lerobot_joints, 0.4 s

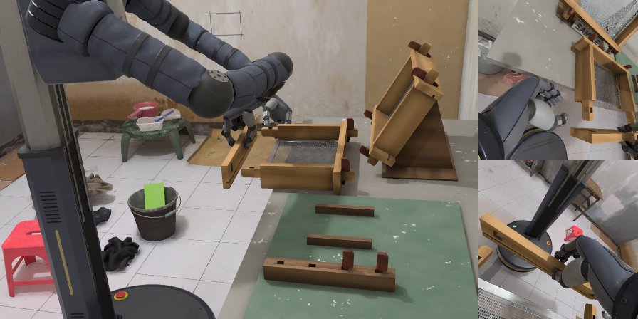R joints 58 12 -81 80 94 -96 -102, 382 5 877, 0 -1 -100, -98 18 -1, 10, tips 15 34 124, 23 60 125, 6 59 125, -10 43 56, -22 42 51. L joints 27 57 -60 86 -58 34 -161, 469 197 844, -24 -90 -37, -86 3 50, 24, tips 15 -27 124, 21 -67 125, 4 -66 125, -13 -67 122, -28 -69 109. Torso joints 772. Camera 472 -1287 1413, -7 91 -41, 100 4 -8
{"right_j1.pos": 57.8, "right_j2.pos": 11.9, "right_j3.pos": -80.5, "right_j4.pos": 80.3, "right_j5.pos": 94.3, "right_j6.pos": -95.5, "right_j7.pos": -102.2, "right_grip.pos": 11, "right_thumb_x.pos": 14.8, "right_thumb_y.pos": 34.2, "right_thumb_z.pos": 124.0, "right_index_x.pos": 23.0, "right_index_y.pos": 59.8, "right_index_z.pos": 125.2, "right_middle_x.pos": 5.9, "right_middle_y.pos": 59.5, "right_middle_z.pos": 124.7, "right_ring_x.pos": -10.0, "right_ring_y.pos": 43.3, "right_ring_z.pos": 55.6, "right_little_x.pos": -21.9, "right_little_y.pos": 41.5, "right_little_z.pos": 50.6, "left_j1.pos": 27.5, "left_j2.pos": 56.9, "left_j3.pos": -60.0, "left_j4.pos": 86.0, "left_j5.pos": -57.5, "left_j6.pos": 34.0, "left_j7.pos": -160.9, "left_grip.pos": 25, "left_thumb_x.pos": 14.9, "left_thumb_y.pos": -27.3, "left_thumb_z.pos": 124.0, "left_index_x.pos": 20.7, "left_index_y.pos": -66.8, "left_index_z.pos": 125.4, "left_middle_x.pos": 4.4, "left_middle_y.pos": -66.3, "left_middle_z.pos": 125.2, "left_ring_x.pos": -12.6, "left_ring_y.pos": -67.0, "left_ring_z.pos": 121.6, "left_little_x.pos": -27.5, "left_little_y.pos": -69.2, "left_little_z.pos": 108.9, "t1.pos": 772.3}

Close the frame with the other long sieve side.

{"right_j1.pos": 57.3, "right_j2.pos": 11.7, "right_j3.pos": -80.7, "right_j4.pos": 79.5, "right_j5.pos": 93.7, "right_j6.pos": -95.0, "right_j7.pos": -103.0, "right_grip.pos": 0, "right_thumb_x.pos": 16.2, "right_thumb_y.pos": 55.1, "right_thumb_z.pos": 116.0, "right_index_x.pos": 21.5, "right_index_y.pos": 49.7, "right_index_z.pos": 121.4, "right_middle_x.pos": 5.4, "right_middle_y.pos": 47.6, "right_middle_z.pos": 118.9, "right_ring_x.pos": -10.1, "right_ring_y.pos": 43.5, "right_ring_z.pos": 55.5, "right_little_x.pos": -21.5, "right_little_y.pos": 41.5, "right_little_z.pos": 50.5, "left_j1.pos": 27.4, "left_j2.pos": 56.8, "left_j3.pos": -59.9, "left_j4.pos": 85.9, "left_j5.pos": -57.5, "left_j6.pos": 34.1, "left_j7.pos": -161.0, "left_grip.pos": 25, "left_thumb_x.pos": 15.0, "left_thumb_y.pos": -27.1, "left_thumb_z.pos": 124.1, "left_index_x.pos": 20.7, "left_index_y.pos": -66.7, "left_index_z.pos": 125.4, "left_middle_x.pos": 4.4, "left_middle_y.pos": -66.5, "left_middle_z.pos": 125.2, "left_ring_x.pos": -12.6, "left_ring_y.pos": -67.4, "left_ring_z.pos": 121.6, "left_little_x.pos": -27.6, "left_little_y.pos": -69.4, "left_little_z.pos": 108.9, "t1.pos": 772.4}
